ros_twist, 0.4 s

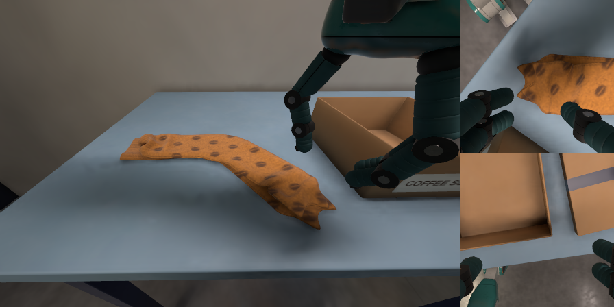R 399 -328 192, -1 0 -100, 6 -100 0, 99, tips 0 -59 146, 12 57 147, -12 58 147. L 333 -73 92, 0 0 -100, 68 73 0, 41, tips 0 30 145, 12 -29 146, -12 -29 147. Base. Head 9 37. Camera 190 13 189, 79 12 -61, 15 -99 0

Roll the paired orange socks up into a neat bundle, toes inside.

right_twist: {linear: {x: -0.001, y: -0.001, z: 0.000}, angular: {x: 0.01, y: 0.00, z: 0.01}}
right_gripper: {position: 0.100}
right_thumb: {thumb_x: 0.000, thumb_y: 0.000, thumb_z: 0.000}
right_index: {index_x: 0.000, index_y: 0.000, index_z: 0.000}
right_middle: {middle_x: 0.000, middle_y: 0.000, middle_z: 0.000}
left_twist: {linear: {x: 0.003, y: -0.001, z: -0.028}, angular: {x: 0.02, y: -0.01, z: -0.03}}
left_gripper: {position: 0.042}
left_thumb: {thumb_x: 0.000, thumb_y: 0.000, thumb_z: 0.000}
left_index: {index_x: 0.000, index_y: 0.000, index_z: 0.000}
left_middle: {middle_x: 0.000, middle_y: 0.000, middle_z: 0.000}
cmd_vel: {linear: {x: 0.000, y: 0.000}, angular: {z: 0.000}}
head: {pan: 0.00, tilt: 0.00}
